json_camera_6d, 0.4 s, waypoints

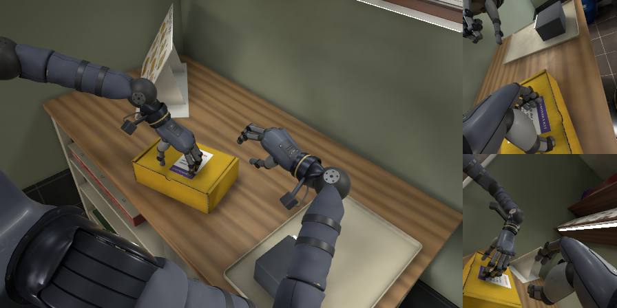R 42 -9 873, -57 8 82, -41 -89 -19, 43, tips 15 18 124, 24 76 126, 6 76 126, -10 41 66, -21 39 59. L -149 34 984, -14 72 68, -95 -30 12, 65, tips 15 -7 124, 21 -88 125, 4 -86 125, -12 -87 121, -27 -89 109. Base. Camera 1653, 3 -75 -66
{"right": {"position": [0.042, -0.009, 0.873], "rotation": [-0.715, 0.444, -0.540, -0.408, -0.892, -0.193], "gripper": 0.043, "thumb": [0.015, 0.018, 0.124], "index": [0.024, 0.076, 0.126], "middle": [0.006, 0.076, 0.126], "ring": [-0.010, 0.041, 0.066], "little": [-0.021, 0.039, 0.059]}, "left": {"position": [-0.149, 0.034, 0.984], "rotation": [-0.293, 0.625, -0.723, -0.946, -0.299, 0.125], "gripper": 0.065, "thumb": [0.015, -0.007, 0.124], "index": [0.021, -0.088, 0.125], "middle": [0.004, -0.086, 0.125], "ring": [-0.012, -0.087, 0.121], "little": [-0.027, -0.089, 0.109]}, "base": [0.000, 0.000, 0.000]}

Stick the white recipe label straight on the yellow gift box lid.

{"right": {"position": [0.043, -0.008, 0.874], "rotation": [-0.715, 0.443, -0.541, -0.407, -0.893, -0.193], "gripper": 0.043, "thumb": [0.015, 0.017, 0.124], "index": [0.024, 0.076, 0.126], "middle": [0.006, 0.076, 0.126], "ring": [-0.010, 0.041, 0.066], "little": [-0.020, 0.039, 0.059]}, "left": {"position": [-0.143, 0.038, 0.985], "rotation": [-0.285, 0.623, -0.728, -0.948, -0.296, 0.118], "gripper": 0.069, "thumb": [0.015, -0.006, 0.124], "index": [0.021, -0.089, 0.126], "middle": [0.004, -0.094, 0.126], "ring": [-0.012, -0.088, 0.122], "little": [-0.027, -0.089, 0.109]}, "base": [0.000, 0.000, 0.000]}
